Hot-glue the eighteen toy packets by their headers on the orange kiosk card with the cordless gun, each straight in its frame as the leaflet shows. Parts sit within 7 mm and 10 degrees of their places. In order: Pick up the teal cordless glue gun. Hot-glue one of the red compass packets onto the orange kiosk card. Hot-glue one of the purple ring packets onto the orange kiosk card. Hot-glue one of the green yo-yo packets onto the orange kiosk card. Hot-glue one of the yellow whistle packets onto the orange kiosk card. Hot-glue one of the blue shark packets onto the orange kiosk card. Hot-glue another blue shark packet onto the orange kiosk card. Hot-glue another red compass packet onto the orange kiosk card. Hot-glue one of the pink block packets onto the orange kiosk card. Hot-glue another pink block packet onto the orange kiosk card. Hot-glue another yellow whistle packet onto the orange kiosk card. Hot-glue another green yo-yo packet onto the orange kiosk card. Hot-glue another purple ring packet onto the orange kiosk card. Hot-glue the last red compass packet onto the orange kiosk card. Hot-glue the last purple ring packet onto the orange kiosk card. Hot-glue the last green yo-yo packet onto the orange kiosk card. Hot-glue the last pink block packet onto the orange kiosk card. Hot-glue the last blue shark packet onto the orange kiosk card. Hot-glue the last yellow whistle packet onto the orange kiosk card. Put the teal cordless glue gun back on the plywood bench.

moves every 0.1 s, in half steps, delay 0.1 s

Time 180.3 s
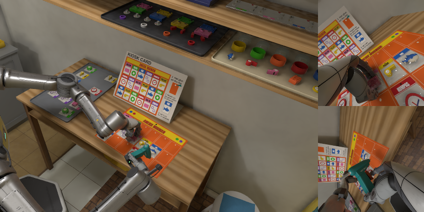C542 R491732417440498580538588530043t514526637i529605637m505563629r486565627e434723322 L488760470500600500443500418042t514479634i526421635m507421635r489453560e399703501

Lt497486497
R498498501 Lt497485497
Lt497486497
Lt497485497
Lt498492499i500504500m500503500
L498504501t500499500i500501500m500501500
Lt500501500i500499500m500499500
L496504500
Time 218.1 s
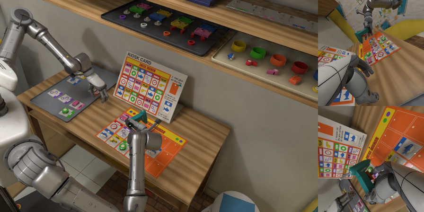C542 R488729469428501570534588534044t514526637i528607636m505564629r486565627e495732341 L434744526500600500411500545054t513484634i525414635m507414635r489457571e338646550

B519472515
B511484509
hold
hold
hold
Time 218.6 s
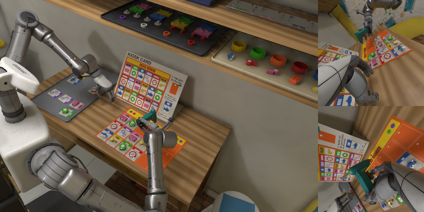C542 R499729471425500566532588536044t514526637i528607636m505564629r486565627e512732343 L443744525500600500409500541054t513484634i525414635m507414635r489457571e345646545

hold
hold
hold
hold
hold
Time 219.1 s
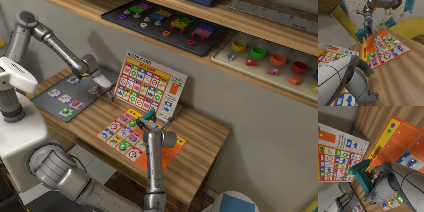C542 R499729471425501566532588536044t514526637i528607636m505564629r486565627e511732343 L442744525500600500409500541054t513484634i525414635m507414635r489457571e346646545

R501516488 L485500496500508500500
R504536482500502500500 L472500494500516500500
R503546483 L456500493500526500500
R500544491 L447500493500532500500
R498528496 L442500496500536500500
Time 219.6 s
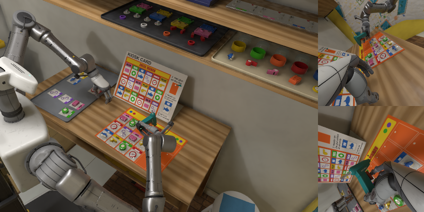C542 R500735469426501567532588535044t514526637i528607636m505564629r486565627e509734340 L437744525501600500413500550054t513484634i525414635m507414635r489457571e341648546

L443498498498538501500
L443496498498540501500
L443496498498540501500
L444496499499540503500e481510498
R497498499 L447498502499540503500e488506499
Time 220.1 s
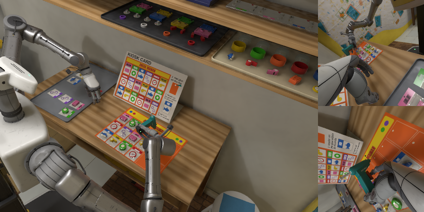C542 R500739469426501567532588535044t514526637i528607636m505564629r486565627e508736340 L423744524502600500434501575054t513484634i525414635m507414635r489457571e330655546

L448498504498540501500e491506500
L449498506498540501500
L450500507501540502500
R499498498 L451502509501538502500
L452500511501538502500
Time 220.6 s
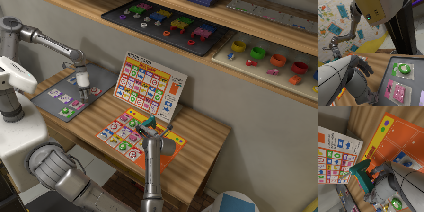C542 R499739469426501567532588535044t514526637i528607636m505564629r486565627e508736340 L410744525501600499465502594054t513484634i525414635m507414635r489457571e325657545

L453498513499540503500
L453498513499540503500
L454500514501540502500
L454500516501540502500
L455498518501538502500e507498501
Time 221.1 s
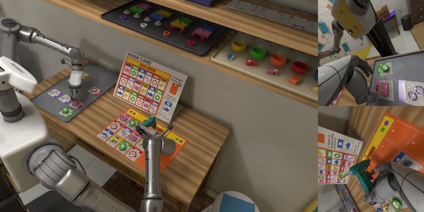C542 R499739469426501567532588535044t514526637i528607636m505564629r486565627e508736340 L398744529501600498498502600054t513484634i525414635m507414635r489457571e323658545

L458496519501538502500
L459496521501540502500
L460500523502540504500
L459502525502540504500
L461504524501538502500
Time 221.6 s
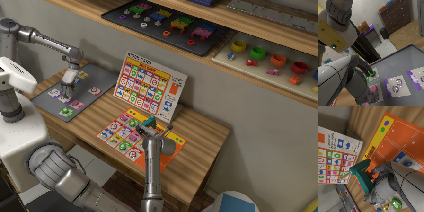C542 R499739469426501567532588535044t514526637i528607636m505564629r486565627e508736340 L387744534500600498533502595054t513484634i525414635m507414635r489457571e322658545

L463508525501536502500
L471518519501530502500
L482524513503522501500
L492518506
hold
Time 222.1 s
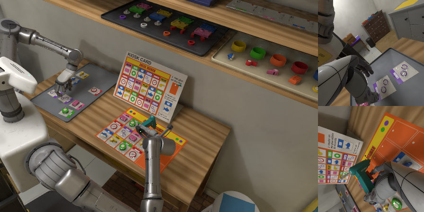C542 R499739469426501567532588535044t514526637i528607636m505564629r486565627e508736340 L380748539499600497558503582054t513484634i525414635m507414635r489457571e322660545

L497500499501500502500
hold
L497502499
R498506496 L490514503
R497512495 L483530506e504506503
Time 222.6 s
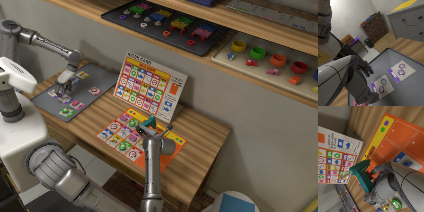C542 R499739469426501567532588535044t514526637i528607636m505564629r486565627e508736340 L379749540499600498559502581054t513484634i525414635m507414635r489457571e323661545

R497516495501500497500 L483542506
R498512496 L488542504
L494536501
R499500498 L497528499502502499500
L499514498
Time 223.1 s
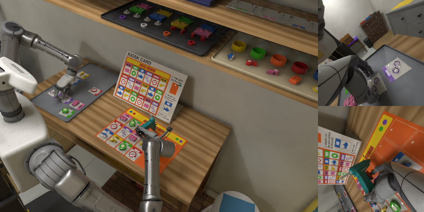C542 R499742468426501567533587535044t514526637i528607636m505564629r486565627e507737339 L376758541498600498559503581054t513484634i525414635m507414635r489457571e323664547

L496504497
R499498498
hold
Rt504520496i497498499 Lt500499500
Rt506531492i497488502
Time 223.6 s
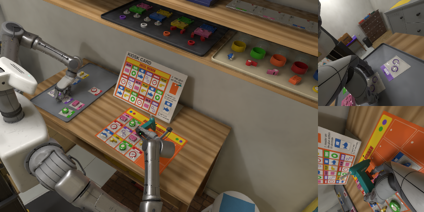C542 R499742468426501567533587535044t514526637i528607636m505564629r486565627e507737339 L376760541499600499559501580054t513485634i525414635m507414635r489457571e323664547

Rt507538489i499480502 Lm499500500
Ri503482502
Ri502482500 Lt500498500
Ri501482499
Rt507539489i500482498 Lm500501500
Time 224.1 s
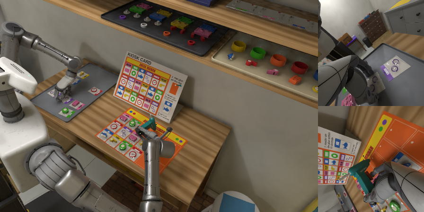C542 R499742468426501567533587535035t514524637i528588638m505562629r486564626e507737339 L376760541499600499560501580054t513485634i525414635m506414635r489457571e323664547

Ri499483498
Ri498484498
hold
hold
Lm501500500
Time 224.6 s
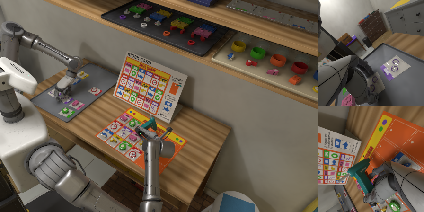C542 R499742468426501567533587535030t514523637i529577638m505561628r486563626e507737339 L376760541499600499560501580054t513485634i525414635m506415635r489457571e323664547

hold
Lt500497500i500501500m500502500
L499504498t501495500i500505500m500505500
hold
L497506499i500505500m500505500
Li500505500m500504500
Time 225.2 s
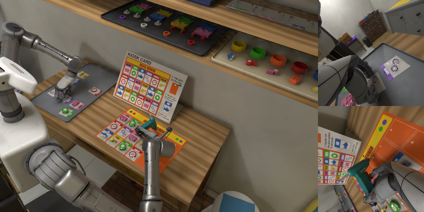C542 R499742468426501567533587535030t514523637i529577638m505561628r486563626e507737339 L376760541499600499559501580049t513484634i525418635m507419635r489457571e324664547

L497504499t501495500m500500501
L497500499t500497500i500499500m500501500r500500499
L497490499r500500498
L497478499t500496500i500499500m500502499r500500497
L499456498i500502500
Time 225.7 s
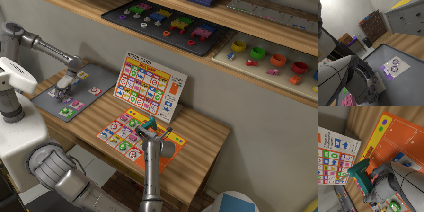C542 R499742468426501567533587535030t514523637i529577638m505561628r486563626e507737339 L376759542499600499559502580048t513483634i525419635m507419636r489457570e323664547

L501440497
L499434498
L497442499
L497464499
hold
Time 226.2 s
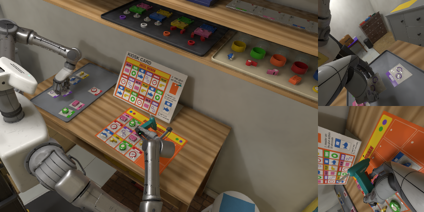C542 R499742468426501567533587535030t514523637i529577638m505561628r486563626e507737339 L376745542499600499559501580047t513483634i525420635m507419635r489457568e319660544

L500496500
Le513492503
hold
hold
hold
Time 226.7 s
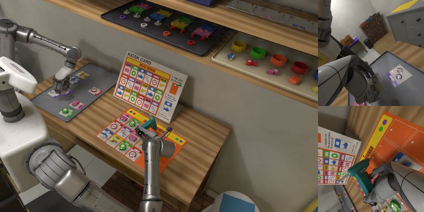C542 R499742468426501567533587535030t514523637i529577638m505561628r486563626e507737339 L376745542499600498559502580047t513483634i525420635m507419635r489457568e320658544

Rt504524495i501508500
Rt506534491i502520500
Rt508541488i501520500
Rt508544487i500520498
Rt508544486i500511498
Rt509544486i501505500
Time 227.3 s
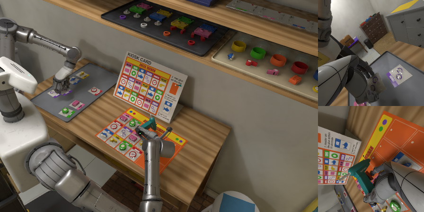C542 R499742468426501567533587535040t514524637i531599638m505562628r486563626e507737339 L376745542499600498559502580047t513483634i525420635m507419635r489457568e319658544

Rt509544485
Rt509544484i501499500
hold
hold
R499478498 L517496489500494500500
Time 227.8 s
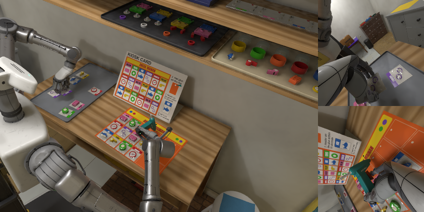C542 R499742468426501567533587535041t514526637i531602638m505564629r486565627e507737339 L376745542499600498559502580047t513483634i525420635m507419635r489457568e319658544

R502458495t504523495i503514496 L538496478500486500500
R520450481t506531491 L565496465500478500500
R537458466t507537489i504515495 L581498457500474500500
R554472452t508541488i501503499 L595498448500470500500
R562488444i499497501 L600500445499466498500e572502518
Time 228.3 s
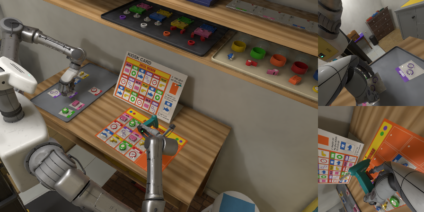C542 R503734465426502567534587535048t514525637i534614634m505563629r486564626e509732336 L388744536498600499548502588047t513483634i525420635m507419635r489457568e327658546

R563496439t508541488i498494502 L604500448499466498500e573500515
R563496439 L603500450499464498500e573500512
R560496441 L604498452499464498500e572502509
R557496444 L603498455500464496500e570502505
R547498452 L603498455500466496500e573504503
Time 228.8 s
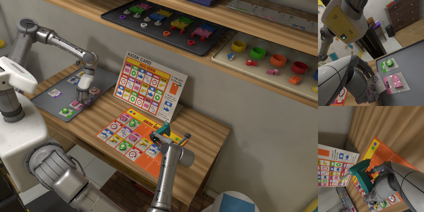C542 R519732450426501567533587535045t514526637i533610635m505563629r486565627e508726327 L414745523498600498520502598047t513483634i525420635m507419635r489457568e346658549

R536496464 L602498453500466496500e574502501
R520498481 L602498449499466498500e572498497
R505498493 L599498448499464498500e575500493
R497496499500500500500 L600496450500464496500e573496490
L601494451500466496500e573494485
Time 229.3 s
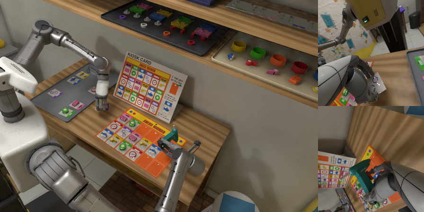C542 R527732442426501567533587535045t514526637i533610635m505563629r486565627e507724324 L440745510498600498489502599047t513483634i525420635m507419635r489457568e365658549

L601496451500466496500e578492481
L600498450501464497500e581490475
L602498449500464496500e585486468
L604498448500466496500e588482460
L602498449500466496500e590478452
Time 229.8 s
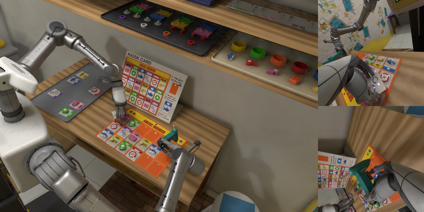C542 R527732442426501567533588535045t514526637i533610635m505563629r486565627e507724324 L467745497499600498460501591047t513483634i525420635m507419635r489457568e385654543

L599500448501464497500e592474442
L600498450501464497500e593470431
L603496450501466497500e595470421
L604496452503466496500
L600504454503466496500
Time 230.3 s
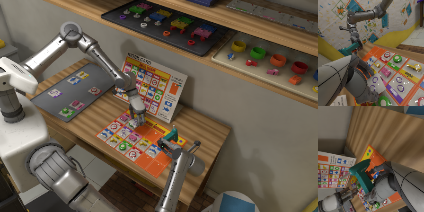C542 R527732442426501567533588535045t514526637i533610635m505563629r486565627e507724324 L493745484500600498434501575047t513483634i525420635m507419635r489457568e408647527

L583528460502470495500
L565550469500476496500
L536558482501486497500
L514552493
L499532498
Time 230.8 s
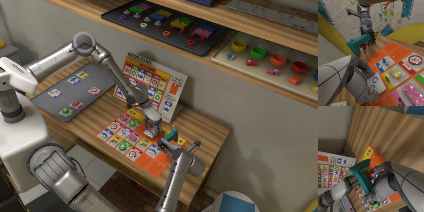C542 R527732442426501567533588535045t514526637i533610635m505563629r486565627e507724324 L513753475500600498419501559047t513483634i525420635m507419635r489457568e426648508

hold
L497498499
R497498499
L498500501
L500504504
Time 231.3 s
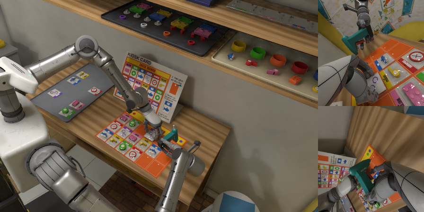C542 R527732442426501567533588535045t514526637i533610635m505563629r486565627e507724324 L513758475501600499419502558047t513483634i525420635m507419635r489457568e428650507

L504508507
L503508505
L501508502
L497506499
L497506499
